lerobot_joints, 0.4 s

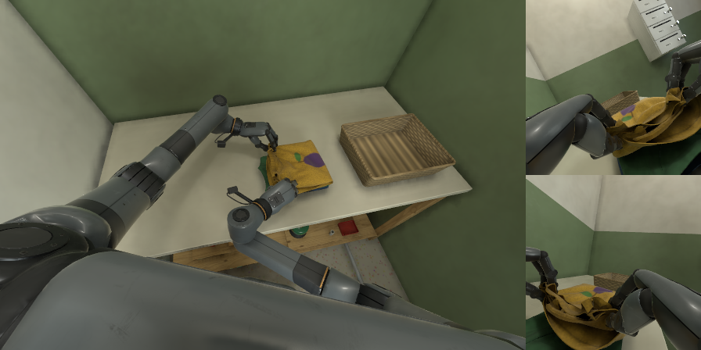R joints 14 4 -71 79 -59 -103 136, 468 11 872, 71 -11 -69, 38 -77 51, 2, tips 13 34 124, 24 50 125, 6 53 126, -13 47 121. L joints 37 28 -24 60 110 -69 -74, 609 79 873, -6 -58 -82, -25 80 -55, 1, tips 17 -35 124, 24 -54 125, 6 -52 126, -13 -48 121. Torso joints 717. Base. Head 11 57. Camera 118 14 1458, 53 11 -84, 20 -98 0
{"right_j1.pos": 13.5, "right_j2.pos": 4.0, "right_j3.pos": -70.5, "right_j4.pos": 78.7, "right_j5.pos": -58.7, "right_j6.pos": -102.7, "right_j7.pos": 136.1, "right_grip.pos": 2, "right_thumb_x.pos": 12.9, "right_thumb_y.pos": 33.5, "right_thumb_z.pos": 124.0, "right_index_x.pos": 23.8, "right_index_y.pos": 50.5, "right_index_z.pos": 124.9, "right_middle_x.pos": 5.6, "right_middle_y.pos": 53.2, "right_middle_z.pos": 126.1, "right_ring_x.pos": -12.6, "right_ring_y.pos": 47.2, "right_ring_z.pos": 120.9, "left_j1.pos": 36.5, "left_j2.pos": 27.8, "left_j3.pos": -24.3, "left_j4.pos": 60.0, "left_j5.pos": 109.9, "left_j6.pos": -68.9, "left_j7.pos": -74.4, "left_grip.pos": 1, "left_thumb_x.pos": 16.6, "left_thumb_y.pos": -35.5, "left_thumb_z.pos": 124.3, "left_index_x.pos": 24.0, "left_index_y.pos": -53.6, "left_index_z.pos": 125.4, "left_middle_x.pos": 5.6, "left_middle_y.pos": -51.9, "left_middle_z.pos": 125.7, "left_ring_x.pos": -12.6, "left_ring_y.pos": -48.0, "left_ring_z.pos": 121.2, "t1.pos": 717.3, "forward.pos": 0.0, "left.pos": 0.0, "turn_left.pos": 0.0, "pan.pos": 11.4, "tilt.pos": 57.4}

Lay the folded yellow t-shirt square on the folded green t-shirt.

{"right_j1.pos": 13.2, "right_j2.pos": 1.6, "right_j3.pos": -71.8, "right_j4.pos": 73.6, "right_j5.pos": -59.2, "right_j6.pos": -102.1, "right_j7.pos": 138.8, "right_grip.pos": 0, "right_thumb_x.pos": 20.7, "right_thumb_y.pos": 66.1, "right_thumb_z.pos": 110.4, "right_index_x.pos": 21.8, "right_index_y.pos": 31.8, "right_index_z.pos": 116.0, "right_middle_x.pos": 5.6, "right_middle_y.pos": 41.5, "right_middle_z.pos": 120.0, "right_ring_x.pos": -13.0, "right_ring_y.pos": 47.1, "right_ring_z.pos": 120.9, "left_j1.pos": 36.0, "left_j2.pos": 27.2, "left_j3.pos": -23.2, "left_j4.pos": 56.2, "left_j5.pos": 110.7, "left_j6.pos": -71.2, "left_j7.pos": -78.6, "left_grip.pos": 0, "left_thumb_x.pos": 21.2, "left_thumb_y.pos": -68.3, "left_thumb_z.pos": 109.6, "left_index_x.pos": 23.0, "left_index_y.pos": -35.4, "left_index_z.pos": 117.2, "left_middle_x.pos": 5.6, "left_middle_y.pos": -40.7, "left_middle_z.pos": 119.7, "left_ring_x.pos": -13.2, "left_ring_y.pos": -47.8, "left_ring_z.pos": 121.2, "t1.pos": 717.3, "forward.pos": 0.0, "left.pos": 0.0, "turn_left.pos": 0.0, "pan.pos": 11.4, "tilt.pos": 57.4}
